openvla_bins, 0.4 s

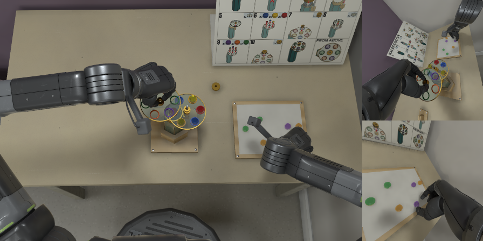R 301 73 1081, 0 32 95, 81 -56 18, 14, tips 15 27 124, 15 67 126, 6 44 74, -10 40 66, -21 39 59. L -51 -50 892, -2 30 95, -83 53 -19, 4, tips 17 -33 124, 17 -59 125, 6 -45 63, -10 -43 56, -22 -42 51. Base. Camera 1091, 1 -31 -95

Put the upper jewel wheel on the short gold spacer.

128 128 128 128 128 128 36 128 128 128 128 128 128 128 128 128 128 128 128 128 128 128 172 129 132 128 130 136 0 128 128 128 128 128 128 128 128 128 128 128 128 128 128 128 128 128 128
